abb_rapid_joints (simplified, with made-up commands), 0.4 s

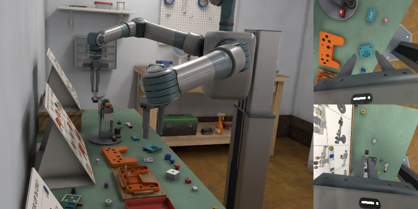R joints 106 34 -112 92 102 -77 131, 659 -211 173, 0 -1 -100, -98 -21 0, 11. L joints 76 46 -91 143 75 -91 -128, 373 187 73, 0 0 -100, -71 -70 0, 74. Torso joints 679. Base. Camera 478 1505 503, -8 -97 -22, -100 7 6
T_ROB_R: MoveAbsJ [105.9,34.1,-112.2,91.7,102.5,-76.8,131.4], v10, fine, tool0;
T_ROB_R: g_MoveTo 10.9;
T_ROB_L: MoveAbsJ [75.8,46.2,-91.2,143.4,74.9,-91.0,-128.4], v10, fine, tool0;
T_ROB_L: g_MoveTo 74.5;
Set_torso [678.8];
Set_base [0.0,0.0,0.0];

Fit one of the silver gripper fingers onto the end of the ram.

T_ROB_R: MoveAbsJ [105.6,34.4,-112.4,92.0,102.1,-76.5,131.6], v10, fine, tool0;
T_ROB_R: g_MoveTo 0.2;
Set_base [0.0,-0.1,0.0];
